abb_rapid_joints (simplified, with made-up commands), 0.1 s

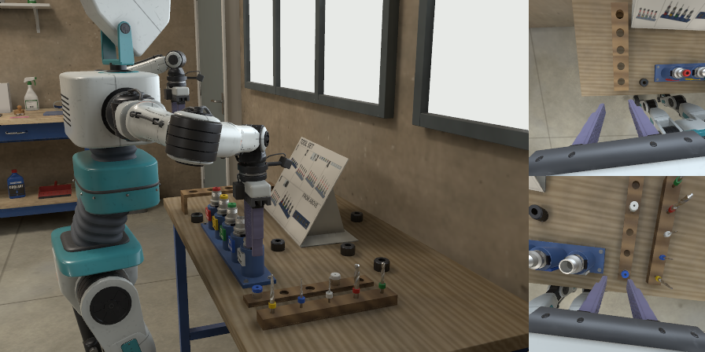R joints 94 89 -107 137 -99 81 -121, 285 -339 130, 0 1 -100, -17 -98 -1, 46. L joints 110 84 -90 115 101 -107 32, 350 409 294, 0 0 -100, -2 -100 0, 54. Torso joints 398. Base. Camera -201 -1365 580, 44 87 -24, 89 -45 -1
T_ROB_R: MoveAbsJ [93.7,88.7,-106.7,137.1,-99.5,80.8,-120.9], v10, fine, tool0;
T_ROB_R: g_MoveTo 45.8;
T_ROB_L: MoveAbsJ [109.7,84.0,-89.6,115.1,100.7,-107.1,31.5], v10, fine, tool0;
T_ROB_L: g_MoveTo 54.1;
Set_torso [398.2];
Set_base [0.0,0.0,0.0];

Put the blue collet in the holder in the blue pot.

T_ROB_R: MoveAbsJ [89.4,91.5,-109.4,134.5,-104.4,76.0,-125.1], v300, fine, tool0;
T_ROB_L: MoveAbsJ [109.7,83.9,-89.7,115.1,100.7,-107.1,31.5], v10, fine, tool0;
